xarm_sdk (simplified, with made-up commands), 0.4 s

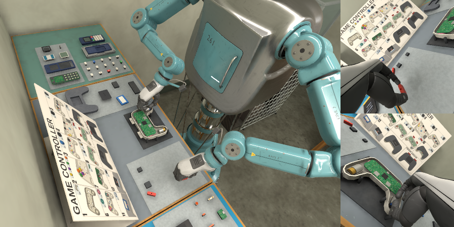R 346 -70 33, 0 0 -100, 100 -1 0, 0, tips 18 36 107, 19 58 108, 6 43 74. L 383 266 51, 0 0 -100, -97 26 0, 14, tips 16 -26 124, 15 -67 125, 6 -44 66. Base. Camera 687 462 756, -44 -49 -76, -84 52 15
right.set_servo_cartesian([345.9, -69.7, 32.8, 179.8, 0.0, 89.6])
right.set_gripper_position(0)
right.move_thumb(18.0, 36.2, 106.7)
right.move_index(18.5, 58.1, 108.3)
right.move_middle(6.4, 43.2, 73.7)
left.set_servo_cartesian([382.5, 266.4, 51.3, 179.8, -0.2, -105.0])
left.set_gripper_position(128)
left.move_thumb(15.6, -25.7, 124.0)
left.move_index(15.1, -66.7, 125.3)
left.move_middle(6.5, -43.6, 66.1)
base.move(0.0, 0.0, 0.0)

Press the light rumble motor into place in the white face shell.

right.set_servo_cartesian([346.1, -69.7, 25.4, 179.9, 0.1, 89.6])
right.move_thumb(17.0, 36.3, 106.2)
right.move_index(18.0, 58.2, 108.1)
right.move_middle(6.3, 43.2, 73.5)
left.set_servo_cartesian([382.5, 266.2, 51.3, 179.8, -0.2, -105.0])
left.set_gripper_position(0)
left.move_thumb(15.7, -30.4, 123.1)
left.move_index(16.1, -62.9, 124.5)
left.move_middle(6.4, -43.6, 66.0)
base.move(-0.2, 0.2, 0.0)
